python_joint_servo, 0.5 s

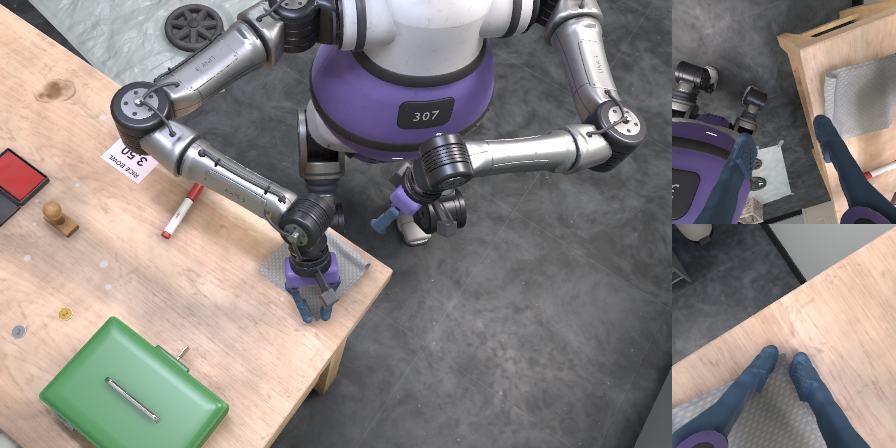R joints 91 58 -93 110 71 -71 -122, 545 -285 19, 43 4 -90, -3 -100 -6, 15. L joints 92 -2 -78 82 -81 90 126, 402 -126 97, -13 -22 -97, 66 -74 9, 64. Torso joints 159. Camera 878 -371 1108, -41 12 -90, 16 98 6
right.servo_j([1.586, 1.017, -1.615, 1.912, 1.235, -1.237, -2.136])
right.gripper.move(0.015)
left.servo_j([1.609, -0.033, -1.366, 1.435, -1.413, 1.565, 2.205])
left.gripper.move(0.064)
torso.move(0.159)

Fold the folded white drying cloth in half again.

right.servo_j([1.616, 1.017, -1.593, 1.896, 1.279, -1.279, -2.168])
right.gripper.move(0.034)
